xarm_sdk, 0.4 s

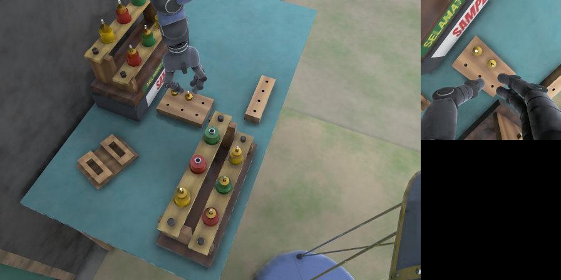R 779 -354 127, -7 -6 -100, -74 -67 9, 24, tips 0 -24 177, 15 23 178, -15 22 178. Base. Camera 425 231 944, 20 -46 -86, -90 -43 2
arm.set_servo_cartesian([779.1, -354.2, 127.5, 174.7, 0.4, -47.8])
arm.set_gripper_position(132)
arm.move_thumb(0.0, -23.5, 176.7)
arm.move_index(15.2, 22.9, 178.1)
arm.move_middle(-15.2, 22.2, 177.9)
base.move(0.0, 0.0, 0.0)

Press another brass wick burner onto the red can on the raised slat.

arm.set_servo_cartesian([790.7, -377.2, 100.4, 175.1, -0.1, -51.5])
arm.move_thumb(0.0, -23.6, 176.7)
arm.move_index(15.2, 23.0, 178.2)
arm.move_middle(-15.2, 21.5, 178.0)
